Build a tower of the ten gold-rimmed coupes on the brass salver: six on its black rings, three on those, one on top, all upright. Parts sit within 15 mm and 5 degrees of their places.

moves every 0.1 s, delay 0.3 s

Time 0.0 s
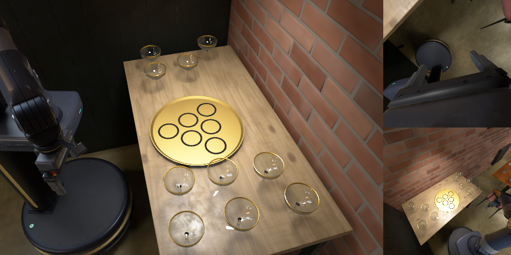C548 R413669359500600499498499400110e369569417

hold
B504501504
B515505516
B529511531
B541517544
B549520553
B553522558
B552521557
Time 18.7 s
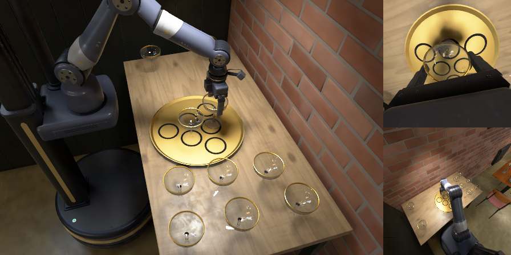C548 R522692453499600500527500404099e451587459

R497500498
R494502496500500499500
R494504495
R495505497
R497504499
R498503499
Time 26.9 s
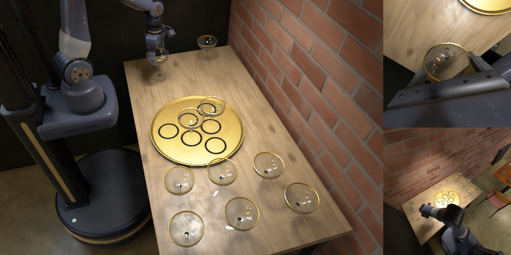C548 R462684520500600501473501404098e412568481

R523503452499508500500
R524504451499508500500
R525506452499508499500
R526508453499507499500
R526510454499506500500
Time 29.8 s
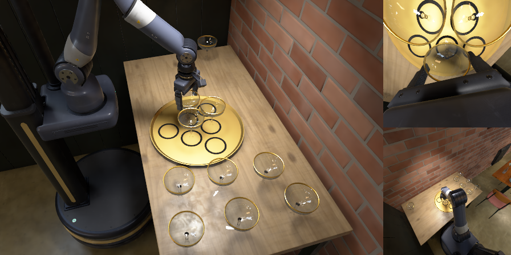C548 R495695461500600500445500416098e436576463

hold
hold
hold
R499493500
R499486500
R500478503
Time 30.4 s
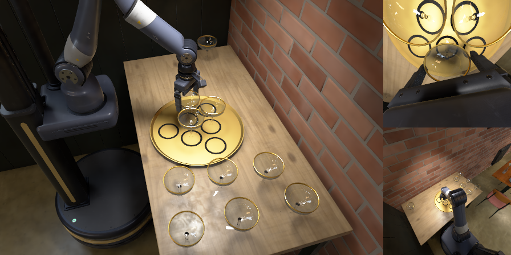C548 R495695461500600500445500416110e436576463

R502474509500499500500
R505477523500497500500
R508482537500494500500
R510488546500492501500
R511491549501491500500
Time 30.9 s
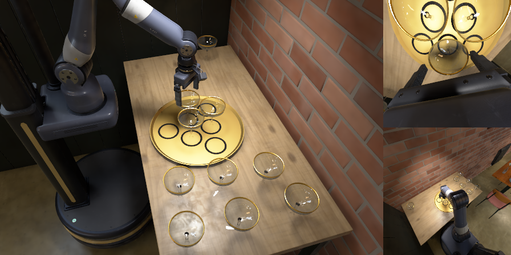C548 R495687463500600500446500416110e431573464

R511494551501490500500
R511496551500489500500
R511498550500489500500
R511499550501489500500
R511499550501488500500
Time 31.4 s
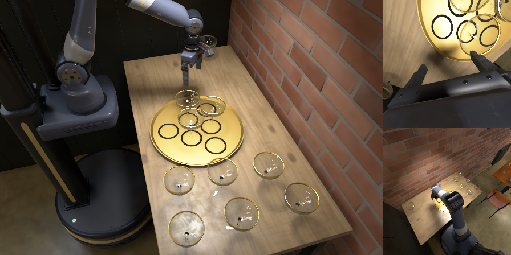C548 R500680487500600500459500409110e432574473

R511500551501487500500
R511501551501487500500
R511502550501488500500
R511502550500488499500
R511502550500488499500
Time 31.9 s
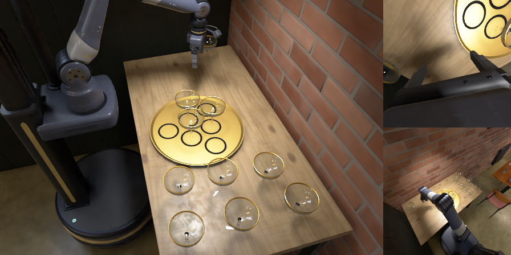C548 R506680515500600500480500402110e439581486

R511503550501489500500
R511504549501490500500
R511505550501491500500
R511506549501491500500
R509508542500493500500
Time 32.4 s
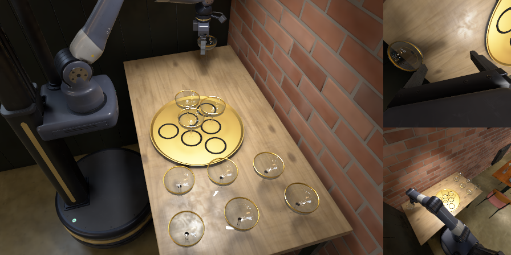C548 R512681543500600500502500400110e446592500

R507508534500495499500
R505507523
R503505512
R501502504
hold
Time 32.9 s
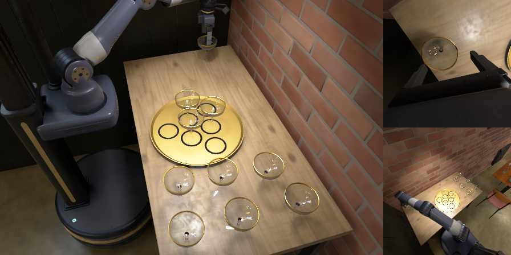C548 R517685568500600499517499401110e452612515

hold
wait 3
R500499498
hold
hold
hold
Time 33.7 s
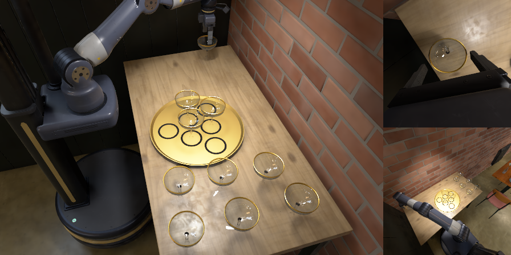C548 R518687571500600500517500401110e453616517

R499503498
R499509497501500501500
R499516497
R499519498
R499516499
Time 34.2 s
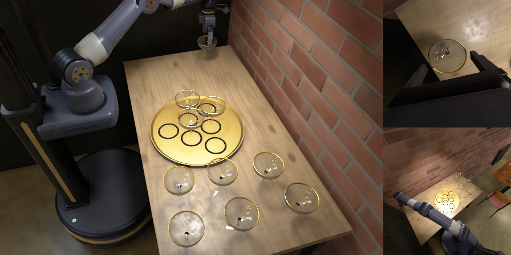C548 R518688571500600500517500401110e454616517

R500510499
R499504499
R499500499
hold
R500499499500500499497
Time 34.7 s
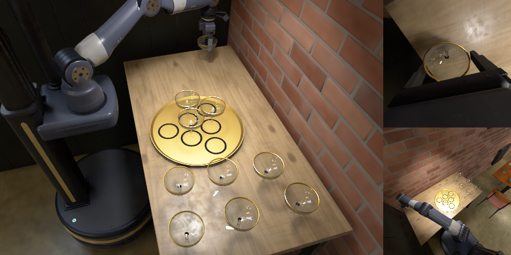C548 R518696571499600500517501401110e455618518

hold
R499499499500500500497
R499499499500500500497
hold
R499498499500500500497
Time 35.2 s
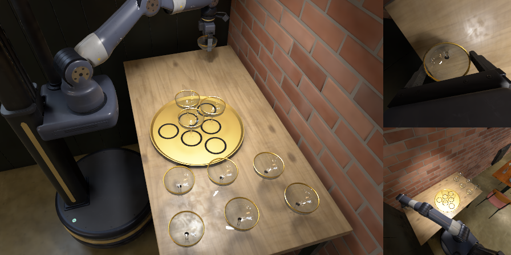C548 R518696571500600500517500401106e455618518

hold
R500499499500500500497
hold
R499498499501500500497
hold
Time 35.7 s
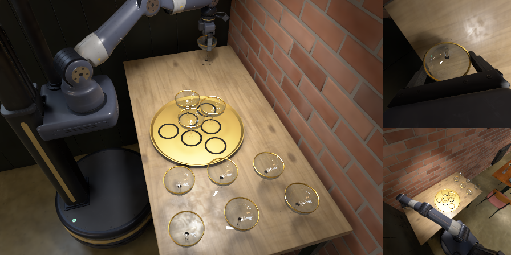C548 R518696571500600500517500401101e455618518

R500499498500500500497
R500499499
hold
hold
hold
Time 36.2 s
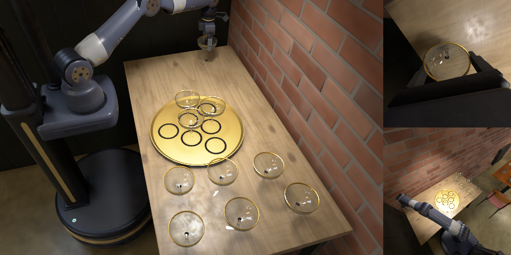C548 R518696571500600500517500401100e455618518

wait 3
R498498499
hold
hold
R500499499
R500495499
R500489498
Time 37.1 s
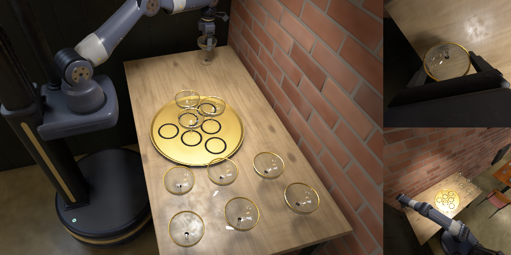C548 R517696571500600500517500401100e454618518

R500482493500499499500
R500477485500498499500
R501475473500496500500
R502477460500493500500
R502482452500490500500
R501485449500488500500
